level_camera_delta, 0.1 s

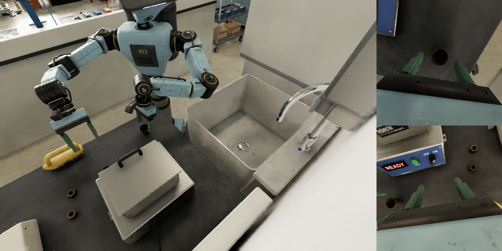R -397 545 384, 36 82 -45, -78 0 -62, 74. L -219 632 548, -14 98 -15, -71 0 70, 76. Camera 1554, -2 76 65, 100 2 0

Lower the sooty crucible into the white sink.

R500500500 L496525496500500501500
